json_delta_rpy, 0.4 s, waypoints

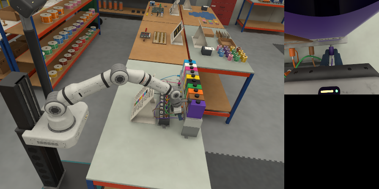R 815 174 137, 36 -1 -93, -3 -100 0, 13. Base. Camera 568 -785 1066, -2 78 -62, 99 8 7

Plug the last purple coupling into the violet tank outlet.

{"arm": {"position": {"x": 7.0, "y": -1.3, "z": -0.2}, "rotation": {"roll": 0.0, "pitch": -0.2, "yaw": 0.0}, "grip": 0.00}, "base": {"forward": 0.2, "left": 0.0, "turn_left": 0.0}}
